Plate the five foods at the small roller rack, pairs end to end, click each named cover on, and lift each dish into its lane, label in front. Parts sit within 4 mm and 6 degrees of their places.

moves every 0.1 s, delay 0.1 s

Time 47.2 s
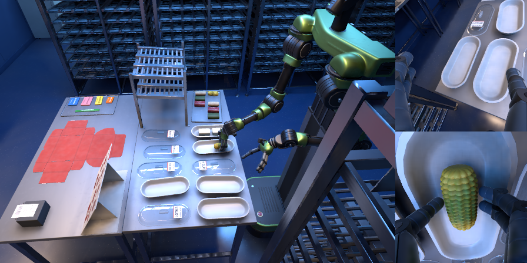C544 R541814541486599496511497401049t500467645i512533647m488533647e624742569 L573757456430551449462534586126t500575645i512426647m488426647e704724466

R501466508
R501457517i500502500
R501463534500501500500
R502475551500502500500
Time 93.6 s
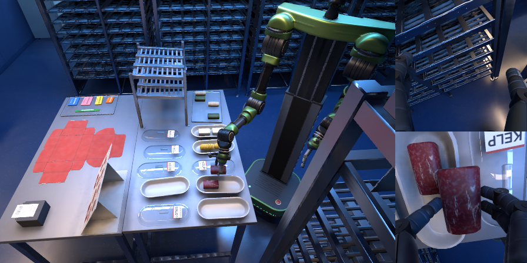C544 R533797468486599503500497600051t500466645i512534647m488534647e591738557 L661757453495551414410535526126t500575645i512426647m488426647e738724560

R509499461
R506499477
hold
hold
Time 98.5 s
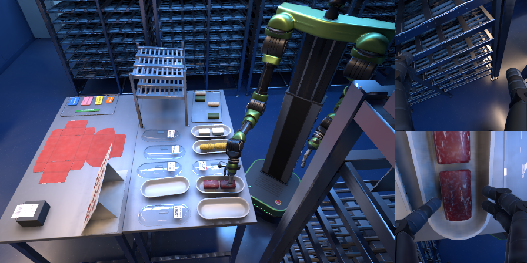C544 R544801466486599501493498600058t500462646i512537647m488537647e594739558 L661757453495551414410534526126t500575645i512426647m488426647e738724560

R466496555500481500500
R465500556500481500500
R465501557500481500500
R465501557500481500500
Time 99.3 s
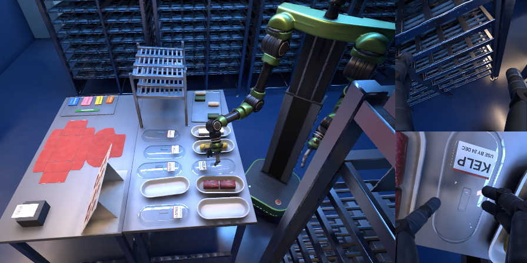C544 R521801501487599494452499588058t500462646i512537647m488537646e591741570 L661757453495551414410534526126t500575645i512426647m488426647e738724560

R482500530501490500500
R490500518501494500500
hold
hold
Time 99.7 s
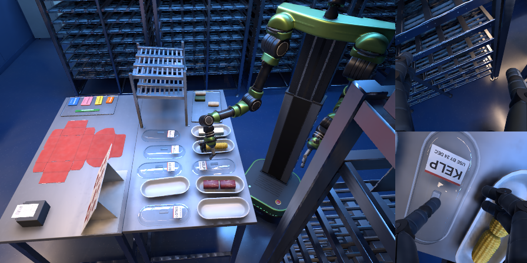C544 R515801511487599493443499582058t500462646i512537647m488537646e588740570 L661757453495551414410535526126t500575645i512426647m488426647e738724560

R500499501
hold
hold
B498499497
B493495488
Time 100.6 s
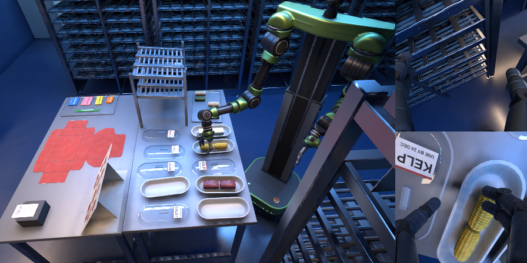C544 R511801538487599495452498588058t500462646i512537647m488537646e590740590 L649758464485551415413534536126t500575645i512426647m488426647e738724563

B461476433
B458475427
B456474424
B456474424
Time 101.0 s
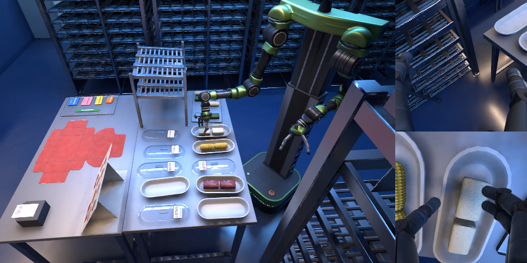C544 R510801586486599497469498595058t500462646i512537647m488537646e599740626 L633757488470551419421535551126t500575645i512426647m488426647e738724569

B458475427
B460476432
B464478439
B470482448
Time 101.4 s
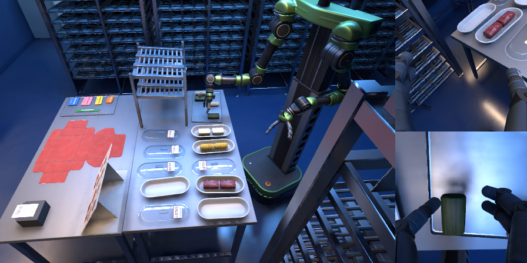C544 R521801639486599500490499599058t500462646i512537647m488537646e615740659 L620757518453550427434535566126t500575645i512426647m488426647e739724574

B477486459
B485490472
B493495486
hold
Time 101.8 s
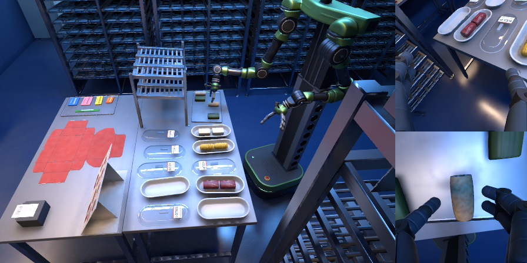C544 R531801665486599501501499600058t500462646i512537647m488537646e624740671 L616757534446550433441535573126t500575645i512426647m488426647e740724576

hold
hold
hold
hold
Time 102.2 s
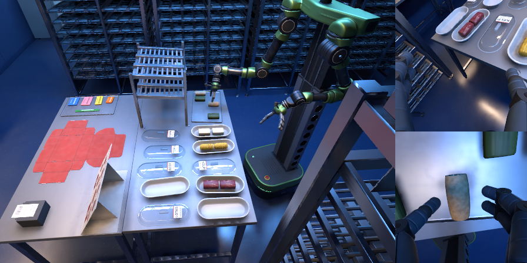C544 R530801665486599502501498600058t500462646i512537647m488537646e624740671 L615758533446551433442534574126t500575645i512426647m488426647e740724576

R503500501
R506506498
R508514496
R510525494
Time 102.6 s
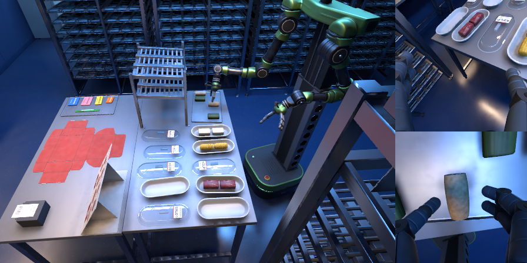C544 R531802665486599502501498600058t500462646i512537647m488537646e625741671 L615757533446551433442535574126t500575645i512426647m488426647e740724576

R510533495
R507533497
R504527499
R502516500
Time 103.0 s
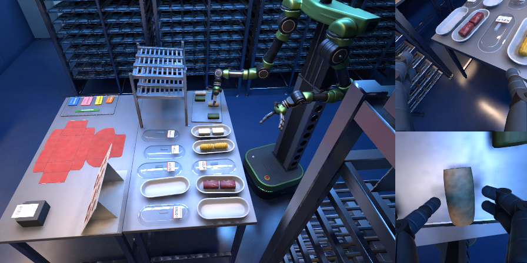C544 R534813663486599502501498600058t500462646i512537647m488537646e626741671 L615757533446551433442534574126t500575645i512426647m488426647e740724576

hold
hold
R501500500t500504500i500496500m500496501
Rt500512500i500488500m500488501
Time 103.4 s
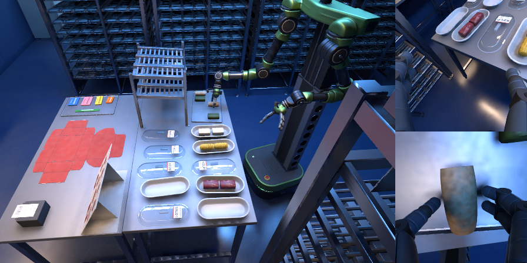C544 R534815663486599502501498600058t500462646i512537647m488537646e626741671 L615757533446551433442535574126t500575645i512426647m488426647e740724576

Rt500512499m500488500
Rt500513500i500487500m500487500
Rt500502499i500499499m500499499
Rt500506498i500497498m500497498
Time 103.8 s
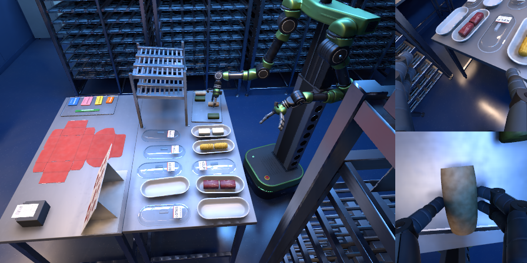C544 R534815663486599502501498600043t500469646i512529647m488529647e626741671 L615757533446551433442535574126t500575645i512426647m488426647e740724576

Rt500509497i500495498m500495498
hold
Rt500509498i500492499m500492499
Ri500492498
hold
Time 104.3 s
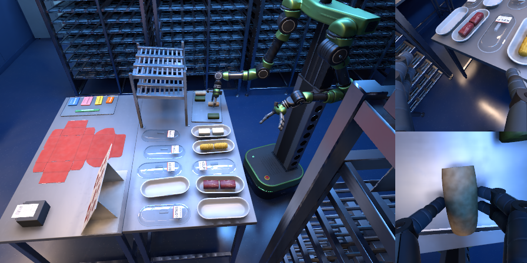C544 R534815663486599502501498600042t500470645i512529647m488529647e626741671 L615757533446551433442535574126t500575645i512426647m488426647e740724576

hold
R501490500
R501479499
R500463498
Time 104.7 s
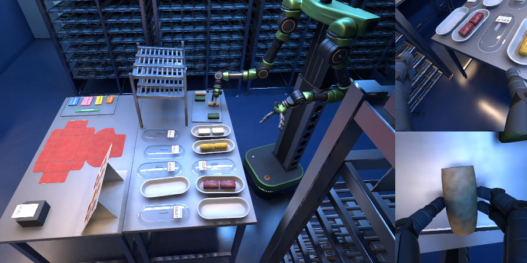C544 R534814663486599502501498600042t500470645i512529646m488529647e626741671 L615757533446551433442535574126t500575645i512426647m488426647e740724576

R500450495
R501441487
R503439477
R504443468
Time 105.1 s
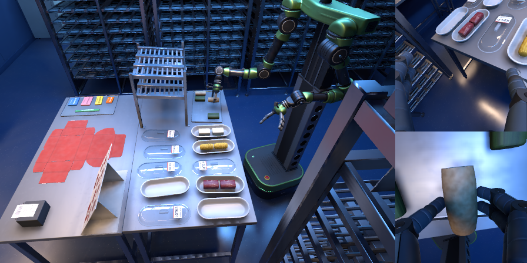C544 R534798661486599502501498600042t500470645i512529646m488529647e628741670 L615757533446551433442535574126t500575645i512426647m488426647e740724576

R504450463
R504460467
R503471474
R502483485
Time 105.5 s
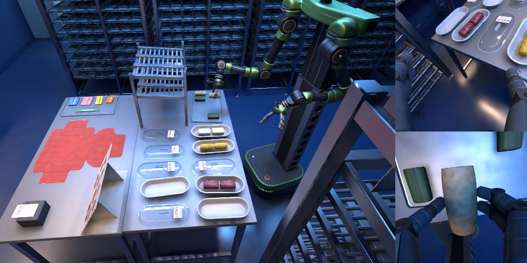C544 R535783650486599502501498600042t500470645i512529646m488529647e628741668 L615757533446551433442535574126t500575645i512426647m488426647e740724576

R501491493
hold
hold
hold
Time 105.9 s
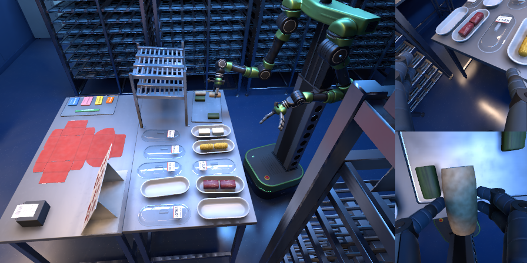C544 R535780647486599502501498600042t500470645i512529646m488529647e627741667 L615757533446551433442535574126t500575645i512426647m488426647e740724576

hold
B504502503
B511504510
B520507517
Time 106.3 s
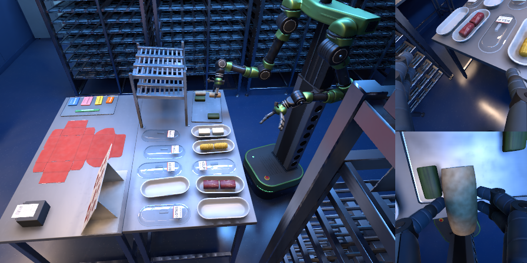C544 R533779645486599501500498600042t500470645i512529646m488529647e625741665 L615757531446550432441535573126t500575645i512426647m488426647e739724575

B528510524
B535513531
B541516537
B547518542
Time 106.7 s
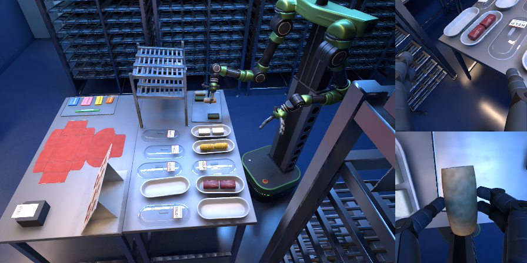C544 R520780621486599500491498600042t500470645i512529646m488529647e610741650 L611757515453550428434535567126t500575645i512426647m488426647e731724570

B551520546
B555522550
B558524553
B561525555
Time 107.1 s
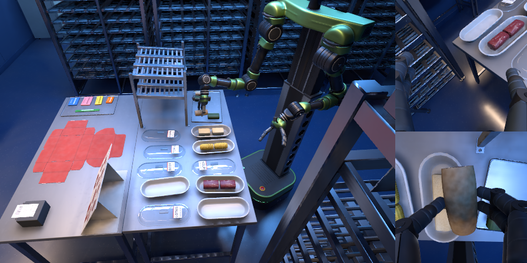C544 R503780580486599498476498597042t500470645i512529646m488529647e588741621 L609757489464550422425535557126t500575645i512426647m488426647e720724561

B562525556
R502499499 B562525555
B560524554
B558523553
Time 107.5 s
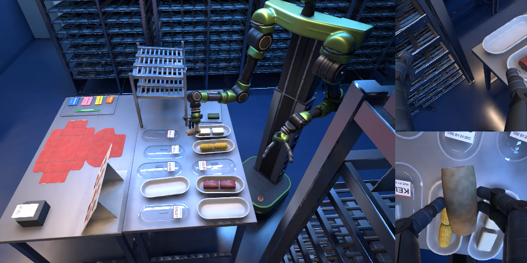C544 R491780530487599496461498592042t500470645i512529646m488529647e568741586 L611757458477551417417535544126t500575645i512426647m488426647e708724548

B555522550
B551520546
B546518541
B540516536
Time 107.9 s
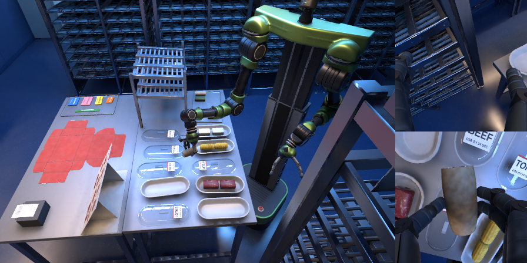C544 R488780487487599494448498585042t500470645i512529646m488529647e556741554 L617758433489551415412534532126t500575645i512426647m488426647e701724536

B534513530
B527510524
B519507517
B510504510
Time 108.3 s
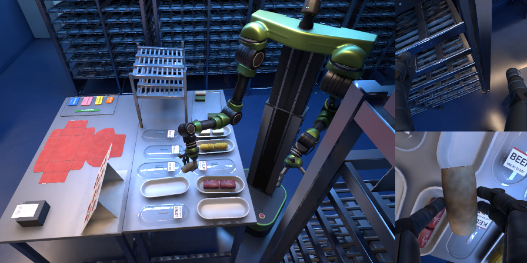C544 R489780464487599494442498581042t500470645i512529646m488529647e552741536 L622758420496551414409534525126t500575645i512426647m488426647e697724529

hold
hold
hold
hold
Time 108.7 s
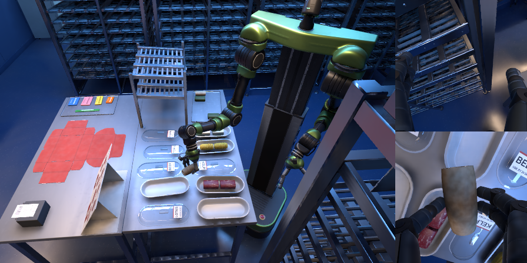C544 R490779464487599493441498581042t500470645i512529646m488529647e552741535 L622757420496550414409534524126t500575645i512426647m488426647e697724529

hold
hold
hold
hold
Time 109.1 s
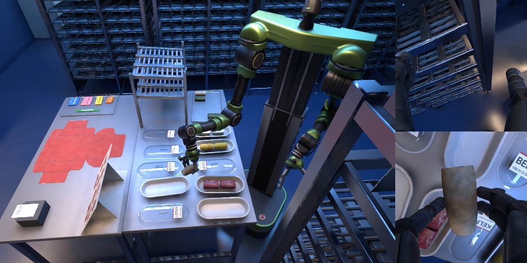C544 R489780463488599493441498581042t500470645i512529646m488529647e552741534 L622757419496551414409534524126t500575645i512426647m488426647e697724528

hold
hold
R501503501e500504500 L500503500e499504499
R500511500e500511500 L500511500e499512499
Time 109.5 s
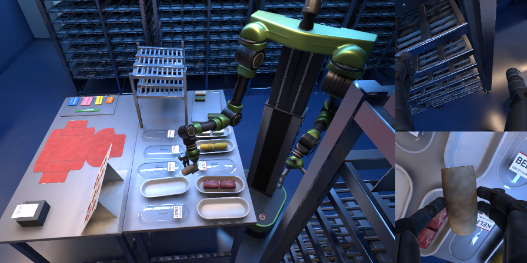C544 R489780463487599493441498581042t500470645i512529646m488529647e552741535 L622758419496551414409534524126t500575645i512426647m488426647e697724528

R501520500e500520500 L501521500e500520500
R501528500e500526500 L501528501e500525500
R501531501e500528500 L501532501e500528500
R501530501e500528500 L501531501e500528500
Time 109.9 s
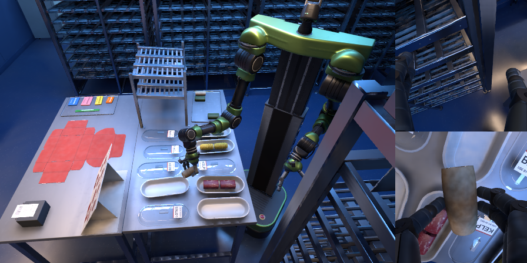C544 R489790463488599493441498581042t500470645i512529646m488529647e552749535 L622767419496551414409535524126t500575645i512426647m488426647e697731528

R501524501e499528500 L501525501e500528500
R500515501e499521499 L501515501e500522500
hold
hold
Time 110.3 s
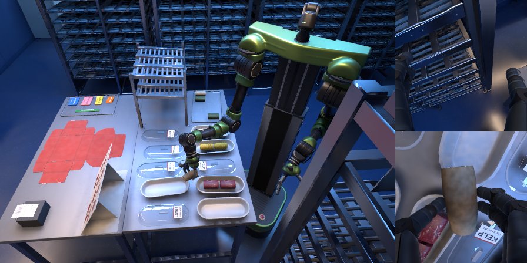C544 R489795463488599493441498581042t500470645i512529646m488529647e552756535 L622772419496551414409534524126t500575645i512426647m488426647e697739528

hold
R501499501
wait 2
R493500499500502500500
R484500497500504500500
R469501495500508500500
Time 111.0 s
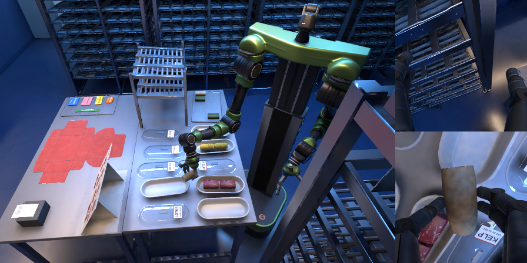C544 R487795463488599494443498582042t500470645i512529646m488529647e550756534 L622772419496551414409534524126t500575645i512426647m488426647e697739528

R456501494500511500500i500494499m500492498
R446503493500513500500
R440503491500514501500
R438503491499515501500
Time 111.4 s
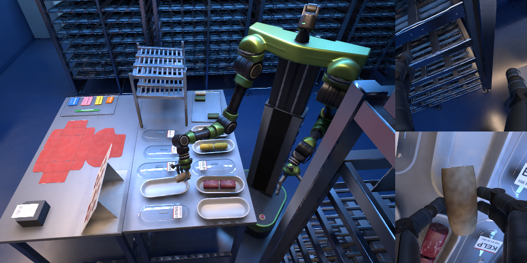C544 R474796461487599495452498588042t500470645i512529647m488529647e540752528 L622772419496551414409534524126t500575645i512426647m488426647e697739528

R437502491499516501500
R436502491499516501500
R437501491500516501500
R439501491500515501500
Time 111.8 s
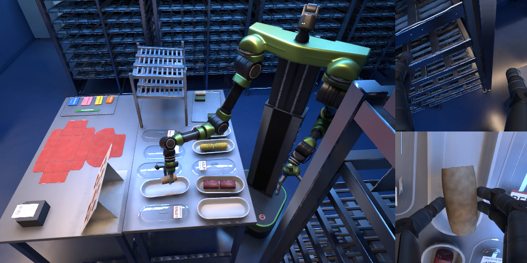C544 R453797458487599497468498595042t500470645i512529647m488529647e526744521 L622772419496551414409535524126t500575645i512426647m488426647e697739528

R444501492500514501500
R455501493500511501500 L501500500
R468500495499508501500
R482499498
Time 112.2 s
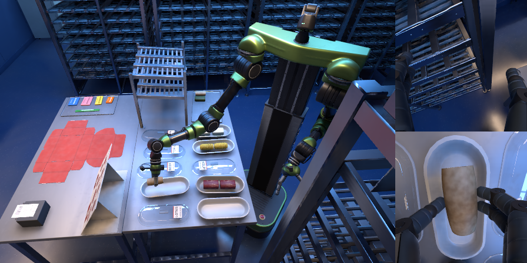C544 R434798455486599500483498599042t500470645i512529647m488529647e513734516 L622772419496551414409535524126t500575645i512426647m488426647e697739528

hold
R498498500
hold
hold
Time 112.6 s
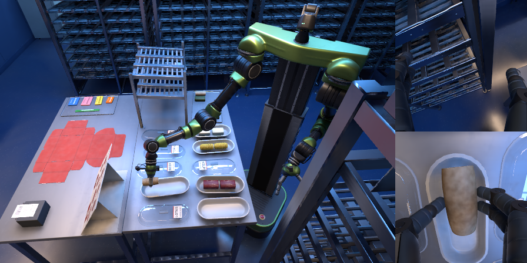C544 R432798455486599499485499599042t500470645i512529647m488529647e512732515 L622772419496551414409535524126t500575645i512426647m488426647e697739529

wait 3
R502498500
hold
hold
R502499500
hold
hold
R507501500
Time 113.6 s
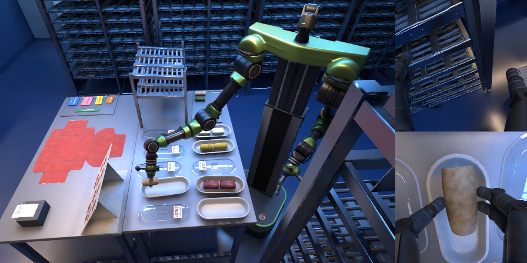C544 R432798454485599499485499599042t500470645i512529647m488529647e512732515 L622772419496551414409535524126t500575645i512426647m488426647e697739528

R513505500
R520512500501500500500
R523519499
R518526500
